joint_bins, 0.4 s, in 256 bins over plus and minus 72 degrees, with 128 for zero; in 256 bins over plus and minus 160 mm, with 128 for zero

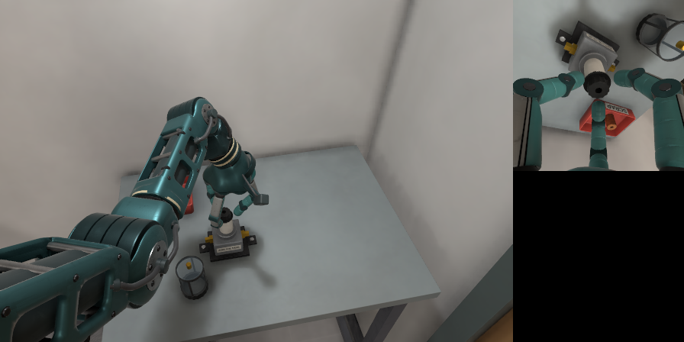R joints 38 38 57 -29 -84 -110, 463 -342 127, 5 15 -99, 30 94 16, 40, tips 0 -28 152, 25 15 152, -25 14 152. Torso joints 844. Base. Camera 13 -185 716, 63 -33 -71, -47 -88 -1

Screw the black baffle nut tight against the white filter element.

133 124 136 166 151 38 73 128 128 128 128 128 128 127 128 129 128 128 128 128
